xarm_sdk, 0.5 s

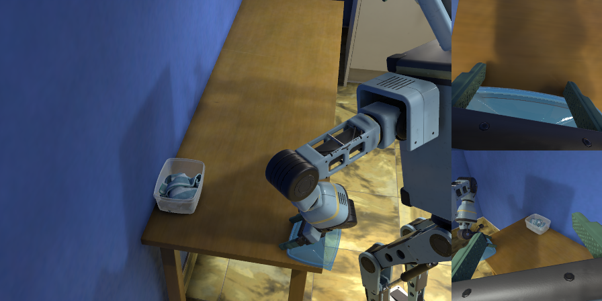R 465 -56 551, -6 98 -17, 98 9 18, 110. L 156 480 17, 57 41 -71, 58 -82 0, 100. Camera -564 1149 1219, 63 -40 -66, -54 -84 -2
right.set_servo_cartesian([465.5, -55.6, 551.4, 132.8, -75.9, 141.5])
right.set_gripper_position(850)
left.set_servo_cartesian([156.4, 479.9, 17.1, -179.8, -44.8, 35.1])
left.set_gripper_position(771)

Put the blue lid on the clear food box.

right.set_servo_cartesian([465.4, -55.4, 551.6, 132.8, -75.9, 141.5])
left.set_servo_cartesian([157.2, 480.6, 34.7, -179.8, -44.9, 35.1])
